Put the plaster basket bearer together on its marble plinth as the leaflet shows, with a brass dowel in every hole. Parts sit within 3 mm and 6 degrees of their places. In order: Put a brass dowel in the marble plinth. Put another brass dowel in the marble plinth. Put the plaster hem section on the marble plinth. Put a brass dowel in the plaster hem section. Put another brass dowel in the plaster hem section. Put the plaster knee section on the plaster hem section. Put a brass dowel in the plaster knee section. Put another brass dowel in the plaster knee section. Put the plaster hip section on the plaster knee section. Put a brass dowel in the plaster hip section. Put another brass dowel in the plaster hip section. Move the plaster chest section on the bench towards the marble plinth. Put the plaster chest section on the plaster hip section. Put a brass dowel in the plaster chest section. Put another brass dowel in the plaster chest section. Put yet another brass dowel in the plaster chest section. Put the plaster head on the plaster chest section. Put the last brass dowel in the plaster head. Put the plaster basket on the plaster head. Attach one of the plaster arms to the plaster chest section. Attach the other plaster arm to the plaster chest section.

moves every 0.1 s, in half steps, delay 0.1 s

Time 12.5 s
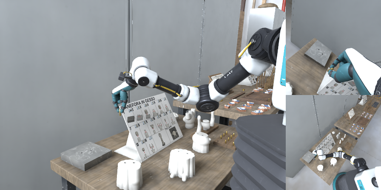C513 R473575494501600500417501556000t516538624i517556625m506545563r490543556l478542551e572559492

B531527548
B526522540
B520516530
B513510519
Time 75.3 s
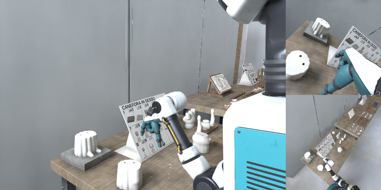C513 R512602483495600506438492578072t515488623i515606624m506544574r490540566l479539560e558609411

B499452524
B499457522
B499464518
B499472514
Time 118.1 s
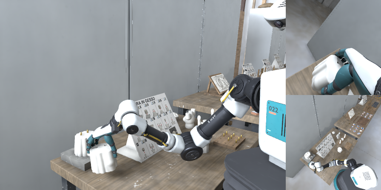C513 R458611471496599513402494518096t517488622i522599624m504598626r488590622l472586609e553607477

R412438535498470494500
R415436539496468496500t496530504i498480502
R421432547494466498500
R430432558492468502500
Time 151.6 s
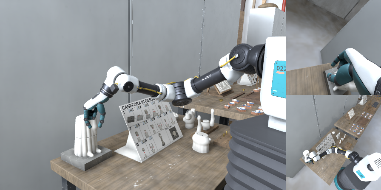C513 R453585478504600502402504483013t515527624i515566626m507543574r490540566l478539559e547559512

R548506439496488504500
R528502466496492502500
hold
hold
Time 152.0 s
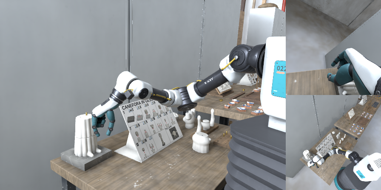C513 R464588463500600500404500472013t515527624i515566626m507543574r490540566l478539559e552564512

hold
hold
hold
R500496498
hold
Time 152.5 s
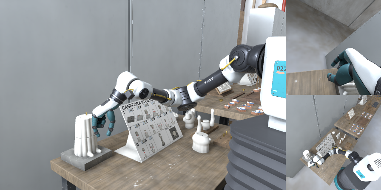C513 R464588463500600500404500471013t515527624i515566626m507543574r490540566l478539559e552564512

R500498498
hold
hold
hold
B498500498
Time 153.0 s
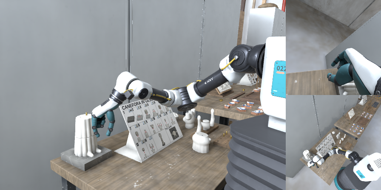C513 R464588462500600500404500471013t515527624i515566626m507543574r490540566l478539559e552564512

B494500490
B488501480
B481502469
B474503459
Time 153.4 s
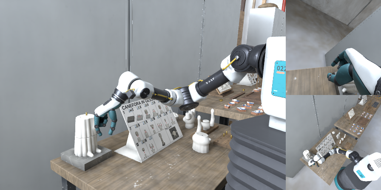C513 R466589468500600500403500474013t515527624i515566626m507543574r490540566l478539559e557564515

B468504450
B464505443
B460505436
B456506429
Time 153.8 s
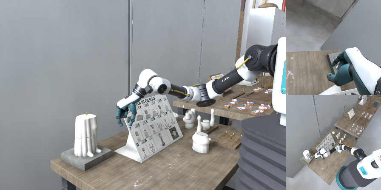C513 R487588496500600500401500488013t515527624i515566626m507543574r490540566l478539559e583564530

B453506426
B452507423
B451507421
B452507422
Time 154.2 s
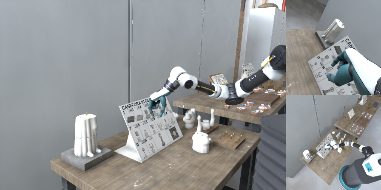C513 R520588528500600500400500508013t515527624i515566626m507543574r490540566l478539559e626564543

B452507423
B453507425
B457506431
B460505436
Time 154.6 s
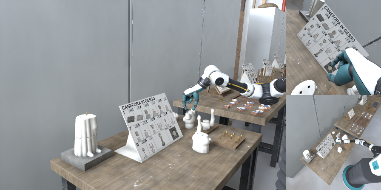C513 R567588557500600499405500531013t515527624i515566626m507543574r490540566l478539559e673564546

B465505444
B470504452
B476503462
B482502471
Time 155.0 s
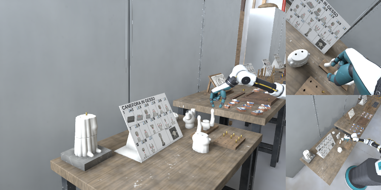C513 R609588571499600500412500548013t515527624i515566626m507543574r490540566l478539559e708564542

B489501482
B495500492
hold
hold
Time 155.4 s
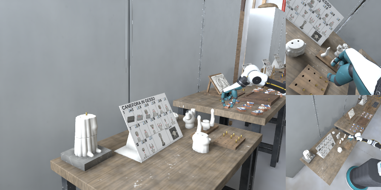C513 R626588575499600500417500555013t515527624i515566626m507543574r490540566l478539559e720565539

hold
hold
hold
R502522506500498500500
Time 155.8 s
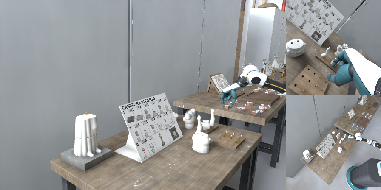C513 R626588575500600500416500555013t515527624i515566626m507543574r490540566l478539559e720564539

R501552516500496500500
R504584526498494500500
R506604530498494500500
R510620533500494500500
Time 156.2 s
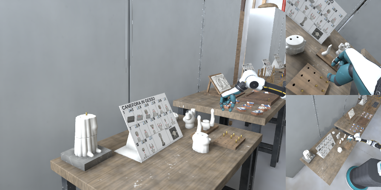C513 R626598578500600499415501553013t515527624i515566626m507543574r490540566l478539559e720568537

R510624531502494500500
R511618525
R509606519504498500500
R507586508
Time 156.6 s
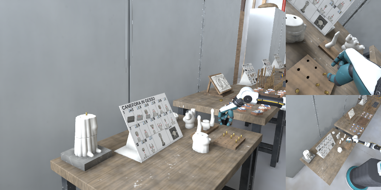C513 R628623585501600498413501549013t515527624i515566626m507543574r490540566l478539559e716575529

R502558500
R500528498
R500508498
hold
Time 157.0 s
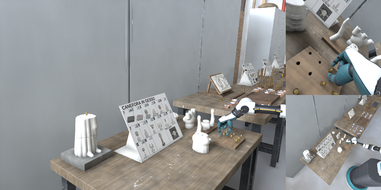C513 R629637586501600499413501549013t515527624i515566626m507543574r490540566l478539559e712579525

hold
hold
Rt500504500i500494500
R502496500
Rt500504500i500494500
